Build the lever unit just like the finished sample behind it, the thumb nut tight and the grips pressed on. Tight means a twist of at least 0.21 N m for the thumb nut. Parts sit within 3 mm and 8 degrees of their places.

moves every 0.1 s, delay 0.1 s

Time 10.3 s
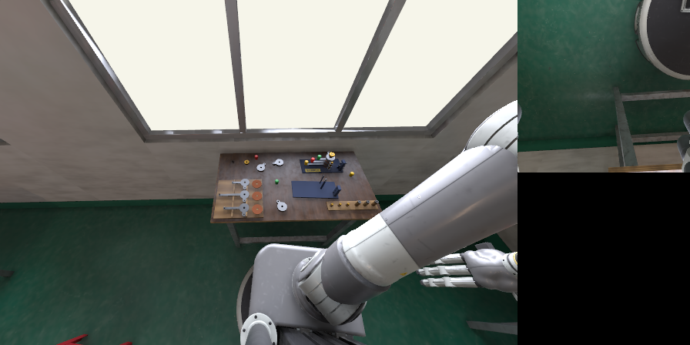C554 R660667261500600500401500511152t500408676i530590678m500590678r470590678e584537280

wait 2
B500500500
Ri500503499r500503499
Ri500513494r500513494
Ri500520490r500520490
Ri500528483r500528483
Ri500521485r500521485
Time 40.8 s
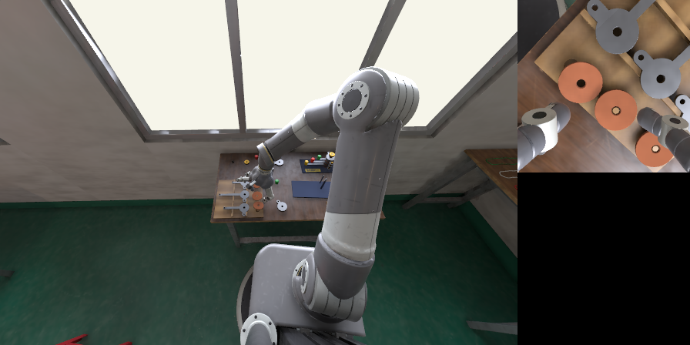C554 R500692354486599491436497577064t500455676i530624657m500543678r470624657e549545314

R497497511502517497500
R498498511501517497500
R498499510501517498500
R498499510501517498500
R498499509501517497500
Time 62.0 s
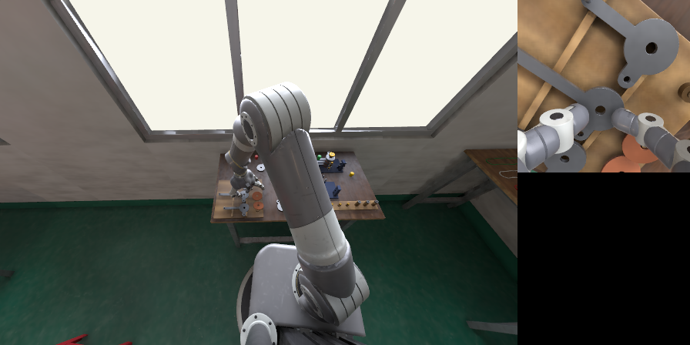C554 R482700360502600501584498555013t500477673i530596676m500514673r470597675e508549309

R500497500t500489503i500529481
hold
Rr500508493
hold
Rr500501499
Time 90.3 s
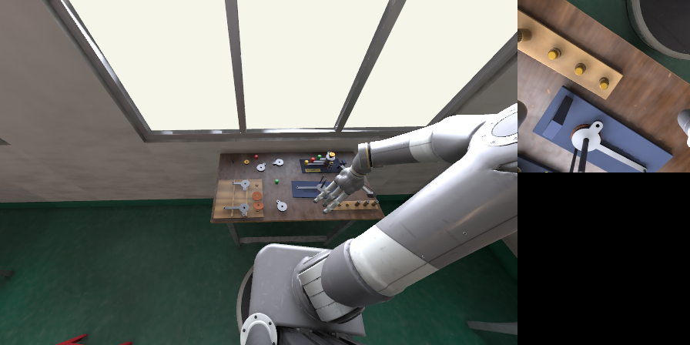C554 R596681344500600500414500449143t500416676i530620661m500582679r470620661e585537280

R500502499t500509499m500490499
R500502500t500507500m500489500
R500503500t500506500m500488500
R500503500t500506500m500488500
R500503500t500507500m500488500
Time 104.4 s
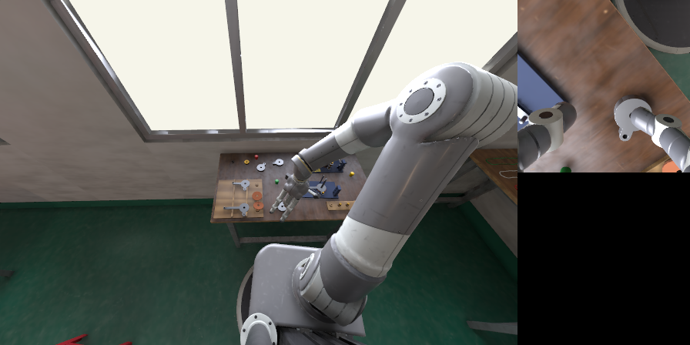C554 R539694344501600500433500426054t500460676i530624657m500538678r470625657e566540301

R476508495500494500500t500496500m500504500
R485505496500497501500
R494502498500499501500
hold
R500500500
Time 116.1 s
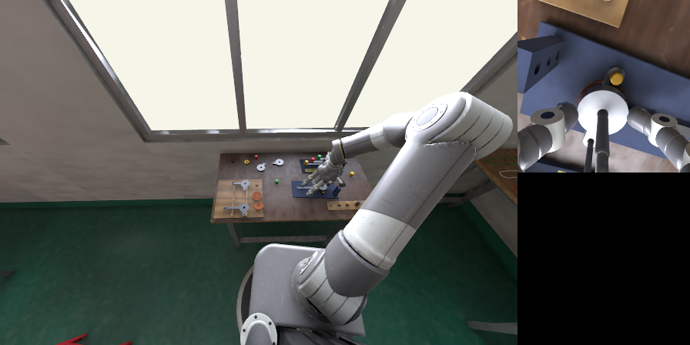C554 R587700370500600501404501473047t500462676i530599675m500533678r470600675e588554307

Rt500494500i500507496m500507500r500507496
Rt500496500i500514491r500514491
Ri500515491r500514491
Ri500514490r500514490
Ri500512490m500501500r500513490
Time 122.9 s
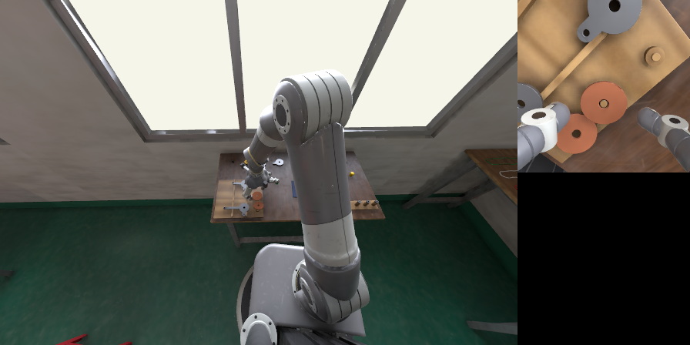C554 R499697357500600500573500569064t500455675i530625657m500543678r470624657e521545310

R500511500
R500510499
R500508500
R501506500
R500504499
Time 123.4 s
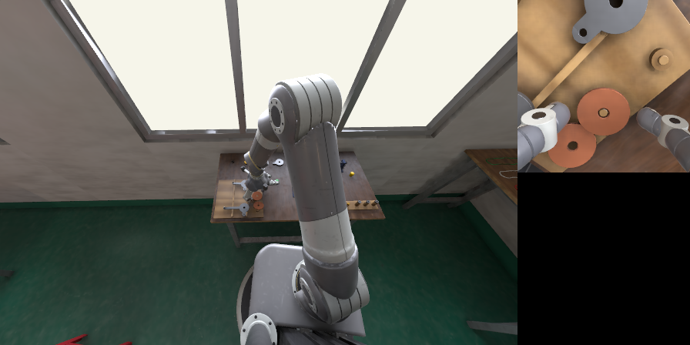C554 R499702357500600500573500569064t500455675i530625657m500543678r470624657e520548313

hold
R500500500
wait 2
Rt500504500m500496500
Rm500495500
Rt500505500
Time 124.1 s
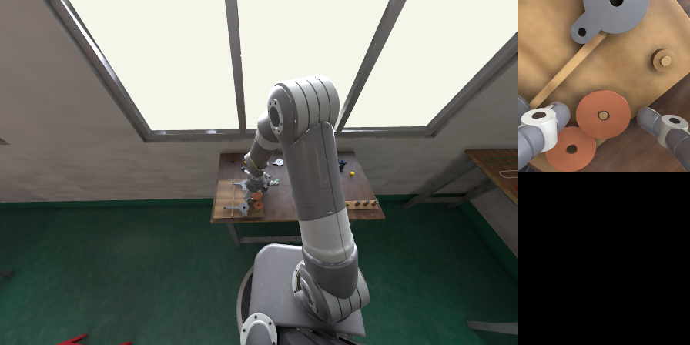C554 R499703357500600500573500569061t500456675i530625657m500541678r470624657e520548313

Rt500504500m500495500
Rt500504500m500495500
Rt500501500m500500501
Rt500503500i500499501m500495499
Rt500508499i500496504m500489497r500496503
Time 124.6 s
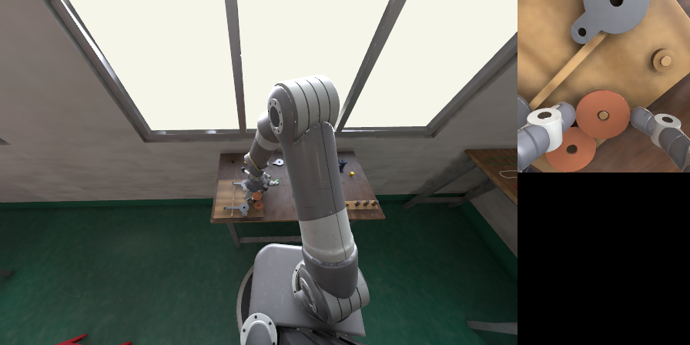C554 R499703357500600500573500569052t500461675i530625657m500536678r470624657e520548313

Rt500512498i500492507m500481495r500492506
Rt500512498i500491507m500483496r500492506
Rt500512497i500492507m500483496r500492506
Ri500492506r500492506
Ri500492505m500484496r500492505
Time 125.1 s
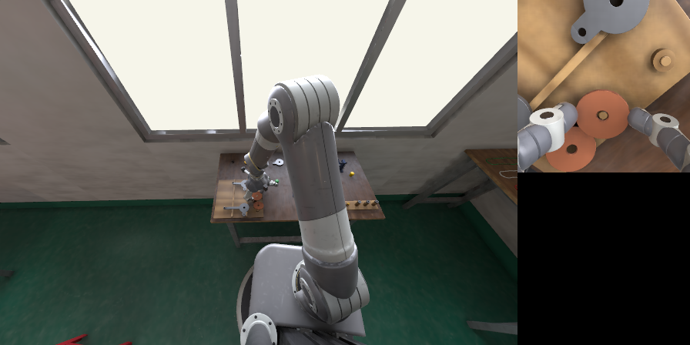C554 R499703357500600500573500569047t500463676i530614666m500533677r470614665e520548313

Rt500511498i500492505m500485497r500492505
Ri500494504r500492505
Ri500493504r500492505
R500499500t500510498r500492504
R501498500i500497502m500486497r500494503
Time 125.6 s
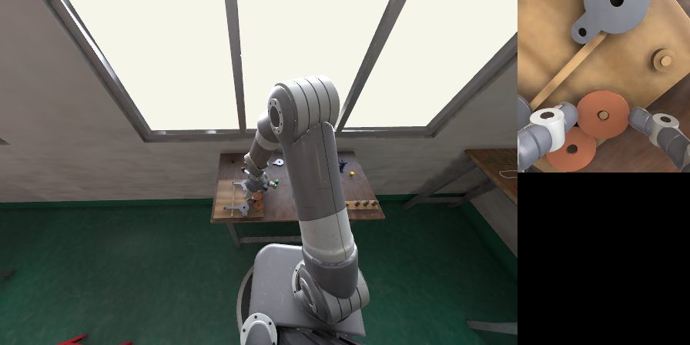C554 R499703357500600500573500569047t500463676i530603673m500534678r470602673e520548313

R501497500t500509498i500497501m500487497r500495502
R500496500t500508498m500488497r500496502
R500495500i500499500m500489498
R500495500t500507499i500497501
R500496500i500496502
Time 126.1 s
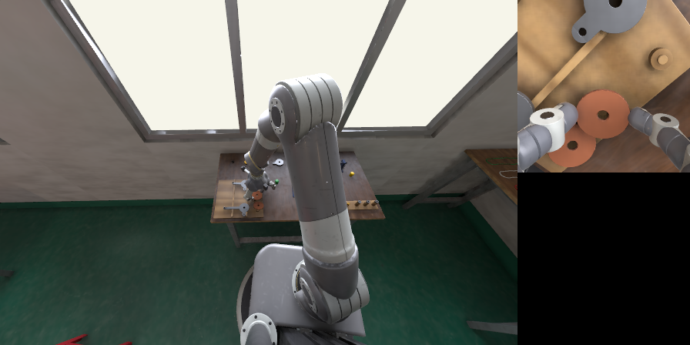C554 R499701357500600500573500569048t500463676i530599674m500534678r470595676e520546311

R500497500i500496502m500489498
Rm500490498
Rt500507499m500491498
Rt500506499m500492499
Rt500505499i500501499m500493499r500501499
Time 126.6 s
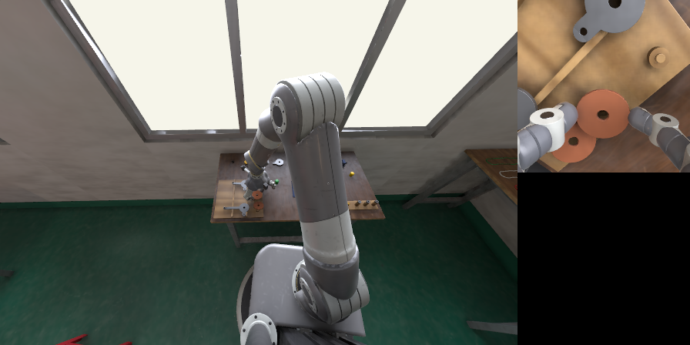C554 R499700357500600500573500569048t500463676i530595676m500534678r470595676e521546311

R500499500i500503498m500494499r500503498
R501495500t500504499i500505497m500494499r500506497
R502489500i500507497m500495499r500507497e507494495
R503479499i500507496r500508496
R507470500t500503499i500507497r500506497
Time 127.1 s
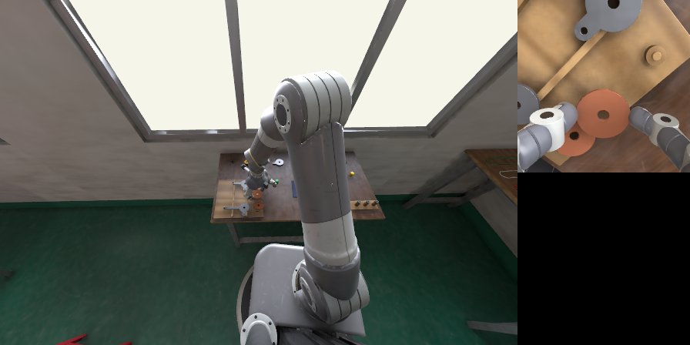C554 R500695357500600500573500569049t500462676i530602673m500534678r470602673e523543308

R515465503500502500500t500504499i500505497r500505497
R526467505500503500500i500502499m500494498r500502499
R537476508499504500500t500506499i500497501m500492498r500498501
R543485509499506500500i500494503m500491498r500494503
R545490510499507500500t500508498i500493504m500489497r500493504
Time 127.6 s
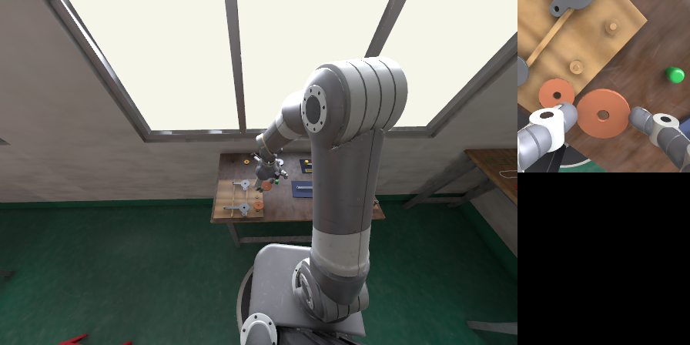C554 R516680360499600500577501564048t500463676i530603672m500534678r470604672e533535298

R546492509500506499500i500493504m500488497r500493503
R546492510500506499500t500509498r500495503
R546492510500507500500i500496502r500496502
R547493510500506500500
R548494508500505500500
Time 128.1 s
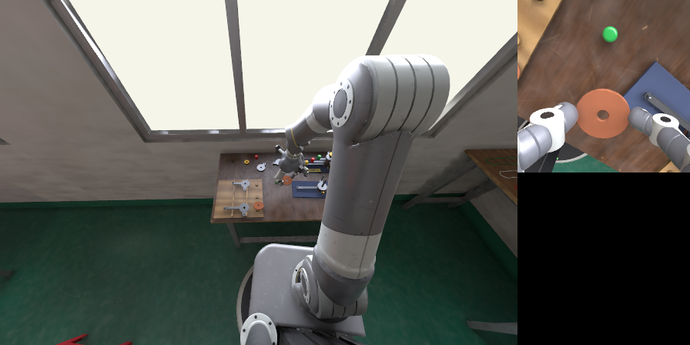C554 R541676365499600500584501554047t500463676i530596676m500534678r470596676e542534298

R547496507500505500500
R547498506500505499500
R548499505500505499500
R548500504499504500500
R548501504500503500500
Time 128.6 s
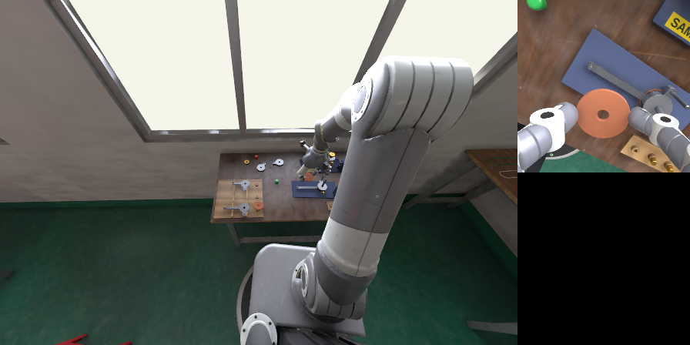C554 R568675368499600499589501546047t500463676i530596676m500534678r470596676e551536300

R547502503500504500500
R542504502500504500500t500508498i500499500m500490498r500499500
R535505502
R521508501500501500500
R507508500
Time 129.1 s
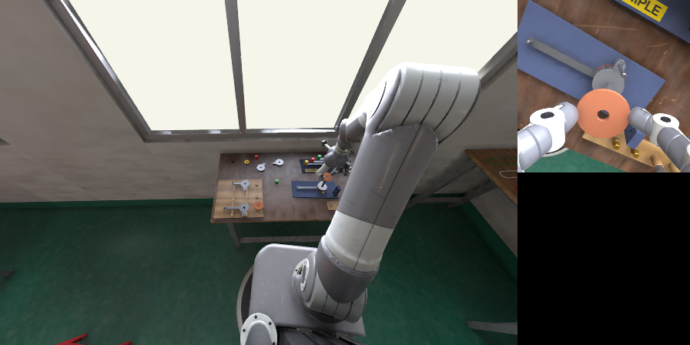C554 R588677369498600499591502541047t500463675i530594676m500534678r470595676e559540304

R500507500
R499504500
hold
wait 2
R499500501
R499501501
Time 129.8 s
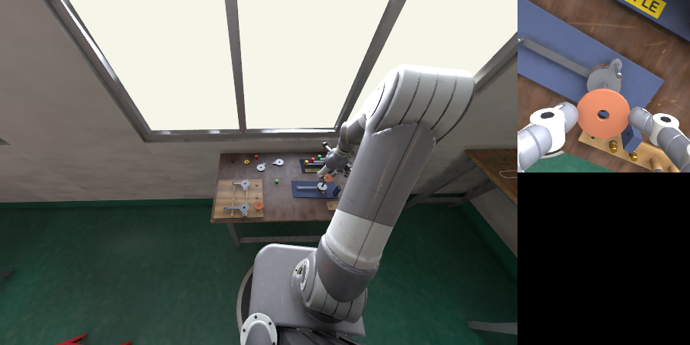C554 R588679370498600499591502541047t500463675i530594676m500534678r470595676e560541306

R499503501
R500505500
R500507500
R499508500
R499508500
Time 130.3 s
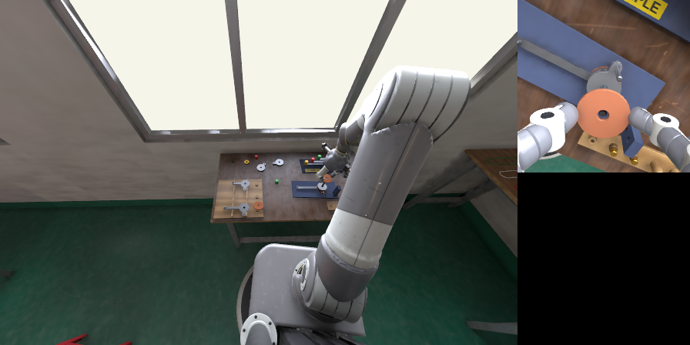C554 R588682370498600499591502541047t500463675i530594676m500534678r470595676e560542307

R500508500
R500508500
R500509500
R500510500
R500510500
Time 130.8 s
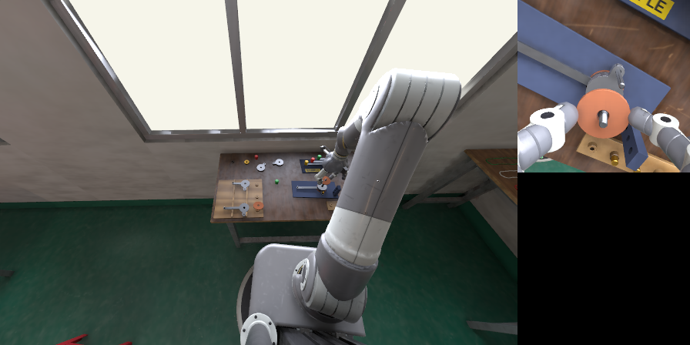C554 R588687370498600499591502541047t500463675i530594676m500534678r470595676e561544310

R500512500
R500514500
R500515500
R500514500
R500513500
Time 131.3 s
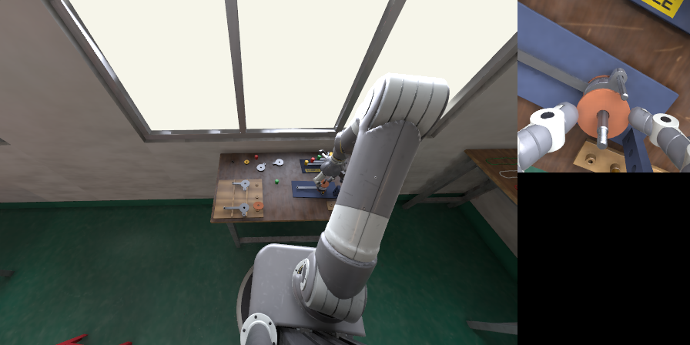C554 R588694370498600499591502541047t500463675i530594676m500534678r470595676e563548314

R500511500
R500508500
R500504500
R500501500
hold
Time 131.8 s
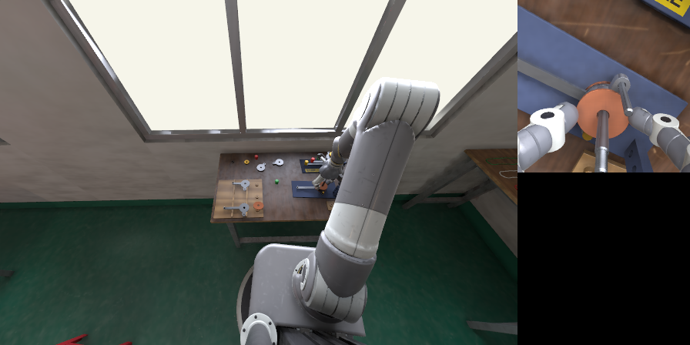C554 R588699370498600499591502541047t500463675i530594676m500534678r470595676e564550316

R500500500
hold
Rt500505499m500492499
Rt500502500m500497500
Rt500499500m500501500
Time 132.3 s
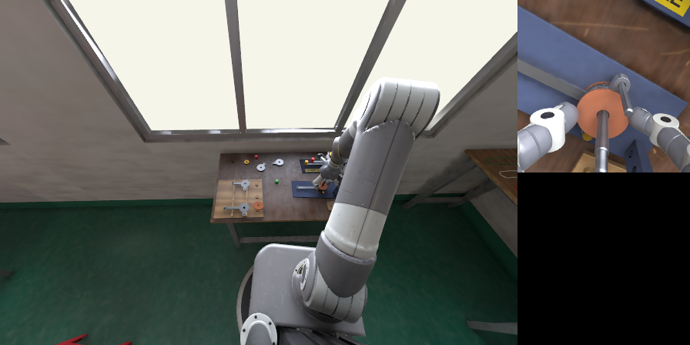C554 R588699370498600499591502541048t500463675i530594676m500534678r470595676e564550316

Rt500498500m500502500
Rt500497500m500503500
Rt500496500m500504500
Rt500495500i500514493m500505500r500514493
Ri500520489r500517491
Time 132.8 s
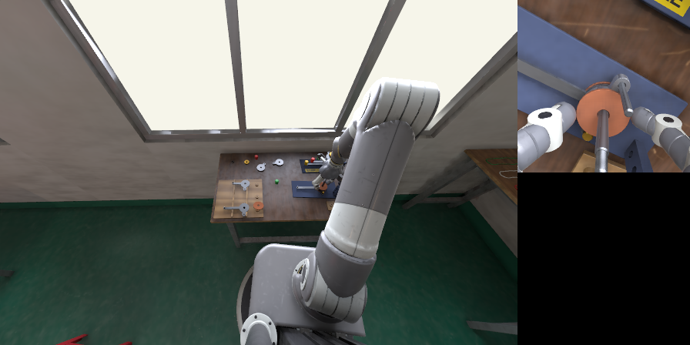C554 R588699370498600499591502541055t500460676i530595676m500538678r470595676e564550316

Ri500522486r500517490
Ri500516489r500516489
Ri500511491r500513490
Ri500506495r500510492
Ri500502498
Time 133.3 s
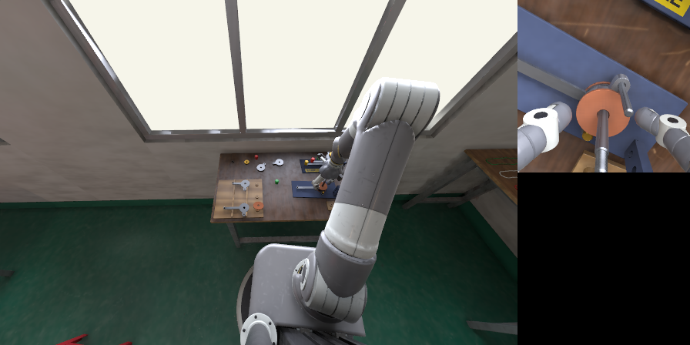C554 R588699370498600499591502541061t500457676i530622660m500541678r470621660e564550316

hold
Ri500505496
hold
R500497500i500503497
R500492500
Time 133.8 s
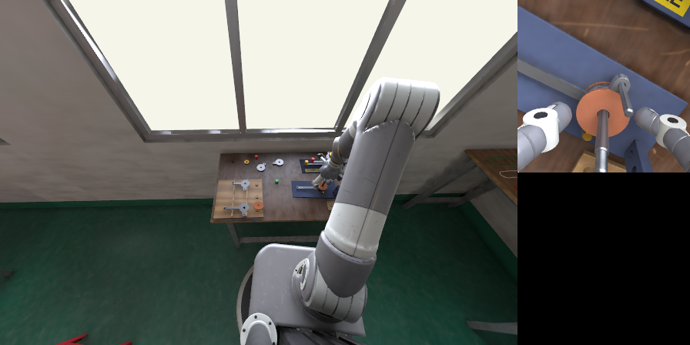C554 R588699370498600499591502541061t500457676i530624658m500541678r470624657e564550316

R500484500e501492490
R500478499e499489487
R501472500
R499468500
R499466500
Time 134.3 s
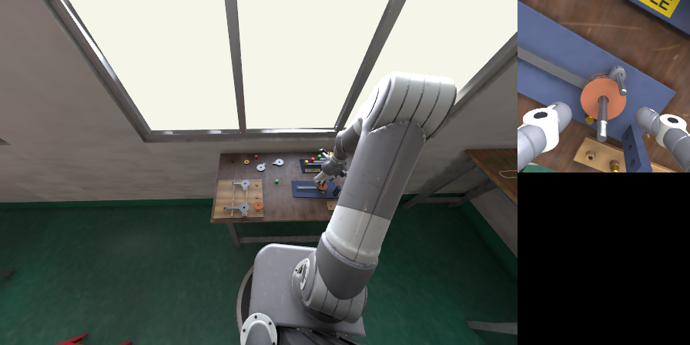C554 R588687370498600500591501541061t500457676i530625657m500541678r470624657e561543308

R496469498499499500500m500499500
R480480495500494500500t500503500i500499501m500494499r500499501
R463493490500489500500i500501500m500496500r500501499
R453500488500486499500i500499500m500497499r500501500
R451503487500486499500t500506499i500496504m500492498r500495504
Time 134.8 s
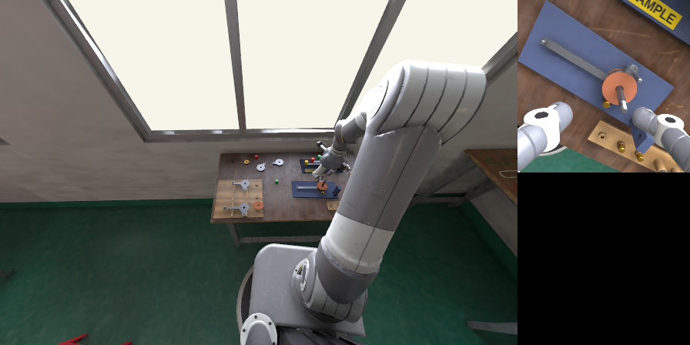C554 R577676367499600500586501552055t500459676i530625656m500537678r470624657e554536300

R452504487500486499500t500501500i500499500m500499500r500499500
R453504486501485499500t500503500i500502498m500495500r500499500
R452503486501485499500i500504496m500499501r500506495
R453502486500486500500t500504501m500496501
R453503486500486500500t500504501
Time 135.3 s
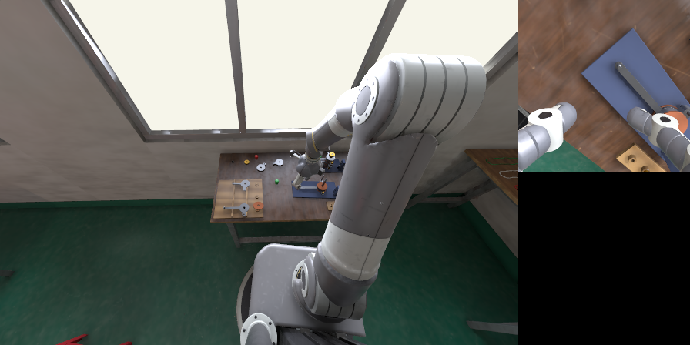C554 R550678360502600501568498574047t500462675i530624657m500532677r470620661e545533294

R453504487501486500500t500504500m500496500
R452504487501485500500t500505500m500496500
R453504487501486499500t500506500m500495500
R453505487501486500500
R453505487501486500500t500505500m500496500
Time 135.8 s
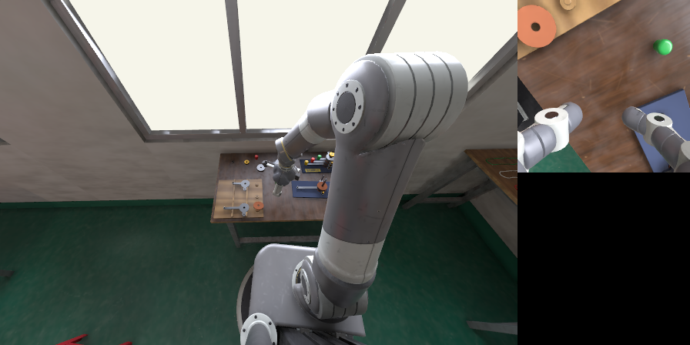C554 R523680352502600504545496589034t500469676i530625656m500527678r470625657e536532292

R453507487501486500500t500501500m500498500
R453510487501486500500t500505499i500497503m500493498r500498501
R455513487500487500500t500501500i500500501m500498500r500500499
R455515489500488501500t500505499i500497502m500493498r500499501
R456519489500488501500t500502500i500501499m500502501r500502498
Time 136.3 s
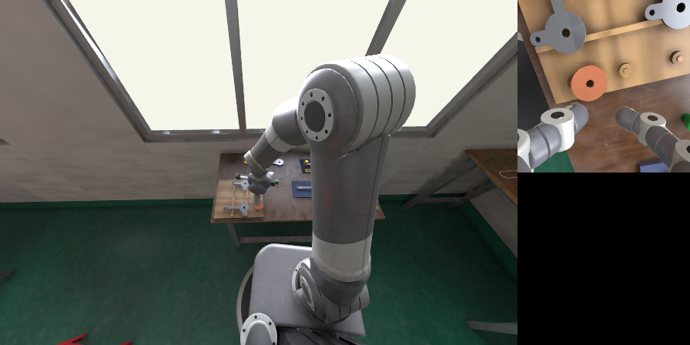C554 R498686345502600505520494598024t500473676i530625657m500521677r470623658e525535296

R458521489500489501500t500504499i500499500m500495499r500499501
R462519491500490501500t500500501i500505496m500503501r500499500
R467516492500492500500r500504496
R477511494501494501500r500505496
R486506496501496501500
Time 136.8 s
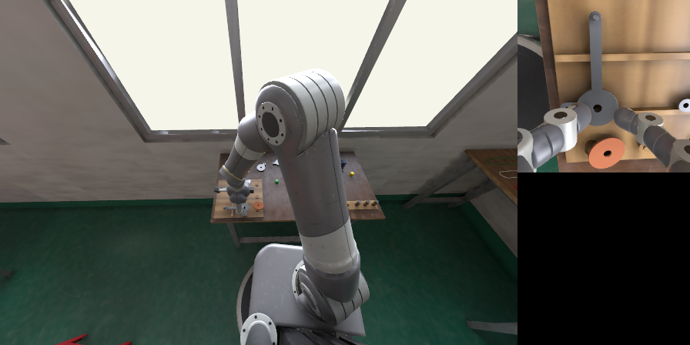C554 R477696340501600505502495600023t500475676i530622659m500521678r470620661e512542301

R495502498r500504496
hold
Rr500501499
hold
hold
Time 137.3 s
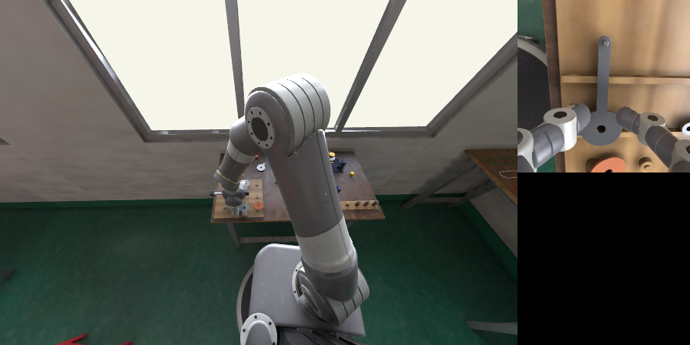C554 R474697340500600506499494600024t500475676i530623658m500522678r470625657e511542301

R500501500
R500502500
R500504501
R500506501
R500509500500499500500
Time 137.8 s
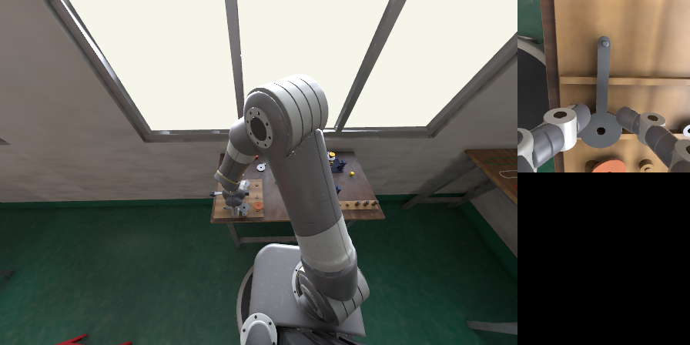C554 R474699340500600506499494600024t500475676i530623658m500522678r470625657e510543302

R500510500
R501509500
R501507500
R501505499
R500503500
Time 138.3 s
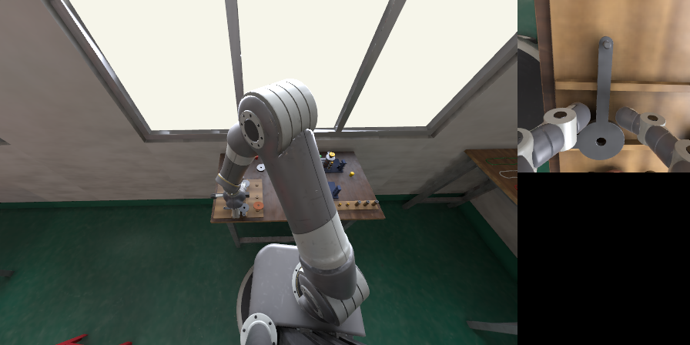C554 R474703340500600506499494600023t500475676i530623658m500522678r470625657e508546305

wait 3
R500503501
Rt500500499
Rt500505500m500497501
Rm500496500
Rt500504500m500495500
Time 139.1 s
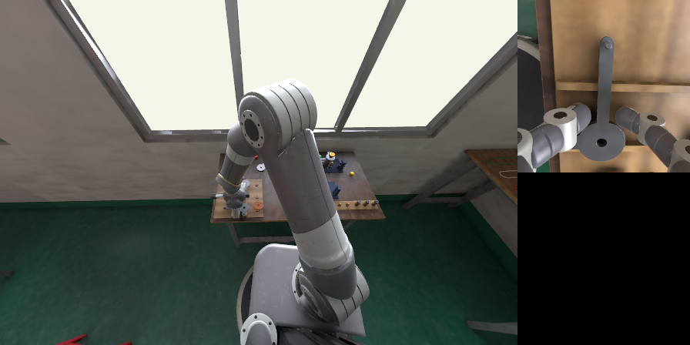C554 R474703340500600505498495600020t500477676i530623658m500520678r470625657e508546305

Rt500505500m500494500
Rt500505500m500495500
Rm500495500
Rt500505500m500499500
Rt500505500
Rt500501500m500498499
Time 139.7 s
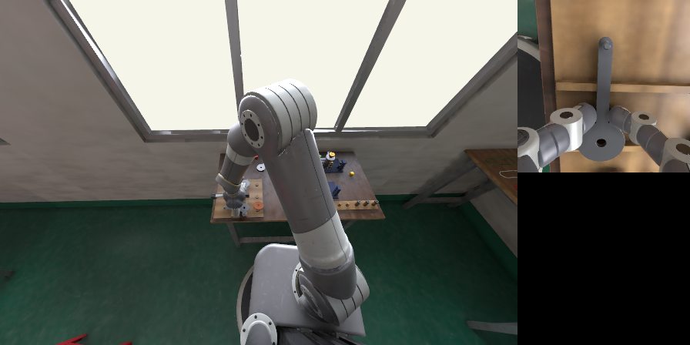C554 R474703340500600505498495600010t500482676i530623658m500515679r470625657e508546305

Rt500507497i500499500m500486494r500497503
Rt500514493i500496503m500475488r500493506
Rt500520490i500493506m500469483r500493506
Rt500520491i500494505m500470484r500492506
Ri500495504m500471485r500492506
R501500500i500495503r500492506
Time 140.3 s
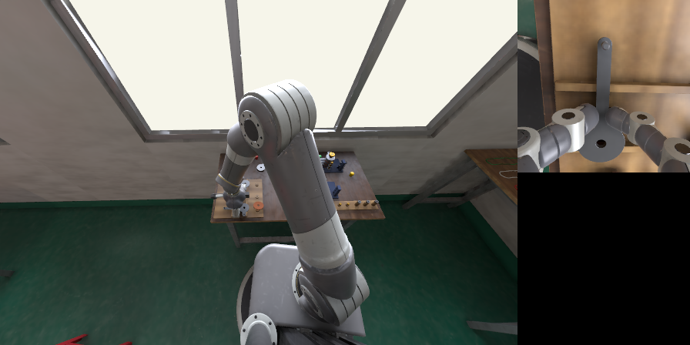C554 R474703340500600506499494600005t500483675i530614666m500512677r470616664e508546305

R501499500i500496503r500492505
R500496500i500497502r500492505
R500493500i500495503r500492505
R500493500i500498501r500492505
R500496500i500498501r500493504
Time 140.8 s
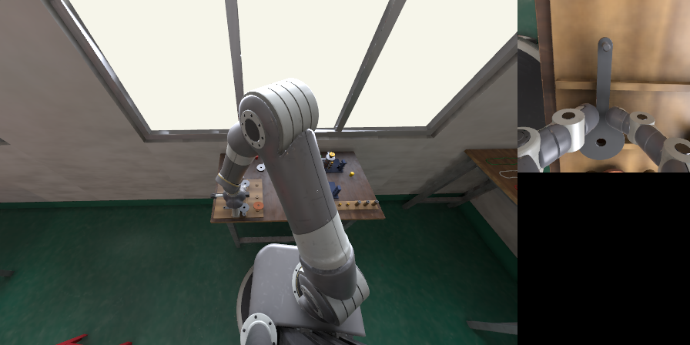C554 R475701340500600506498494600005t500483675i530606671m500512677r470604672e509545304

R500498500i500497502r500496502
hold
R500499500
Ri500499500r500498500
R500499500
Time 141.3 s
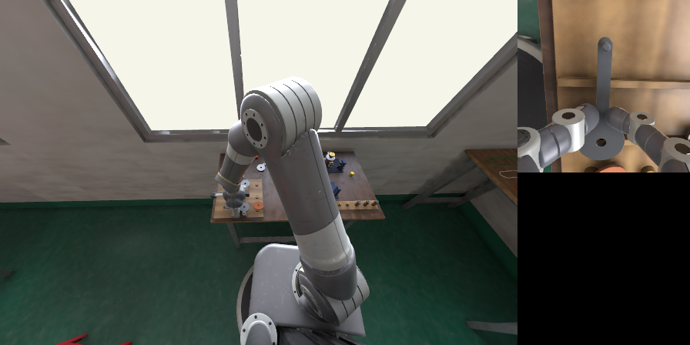C554 R474701340500600506499494600005t500483675i530603673m500512677r470599675e509545303

R501497500r500497501
R502495500i500497501r500498501e507498501
R503490500i500496502r500498501e510495499
R504486501i500495502e511492494
R506481500i500495502e513489490
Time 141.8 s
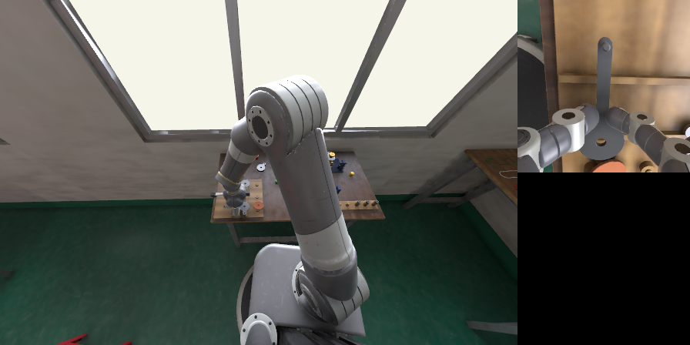C554 R475698340500600506499494600005t500483675i530600674m500512677r470595676e513542302

R508476500
R511472501
R515471502
R521474505
R528479508
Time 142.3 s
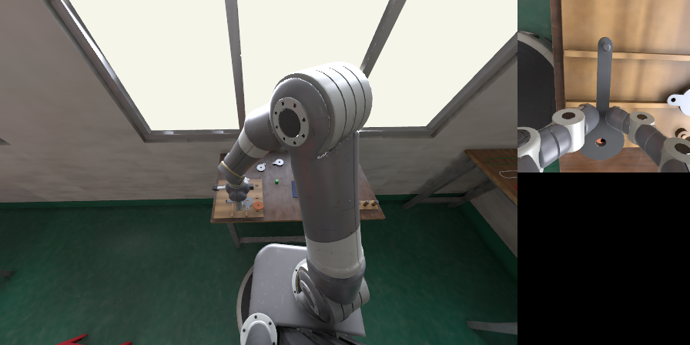C554 R482683341499600507498493600005t500483675i530596676m500512677r470595676e524534293

R534487510499501499500
R538493512
R540497513500501499500
R541498514500501499500
R541498514500501499500
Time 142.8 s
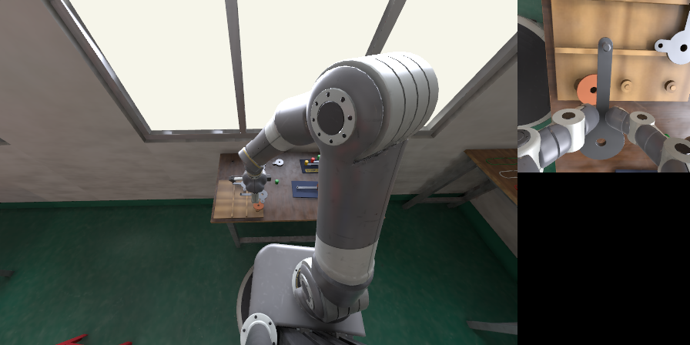C554 R502678347500600506500494600005t500483675i530596676m500512677r470595676e533531290

R542498514500501499500
R542498514500501499500
R541498514500501499500
R541498514500501499500
R541498513500501499500
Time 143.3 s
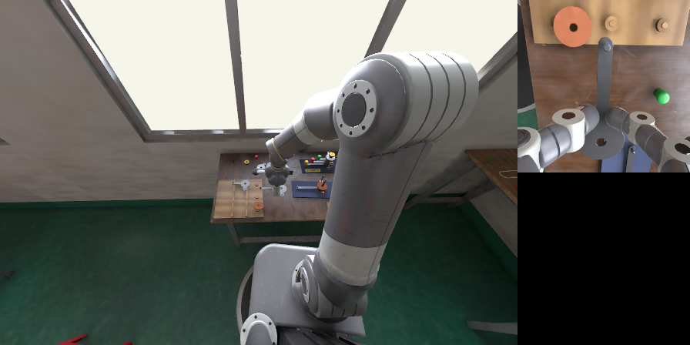C554 R525677355501600506501494600005t500483675i530596676m500512677r470595676e541531291

R541497513500501498500
R541497513
R541498513500501499500
R541498513501502499500
R540498514
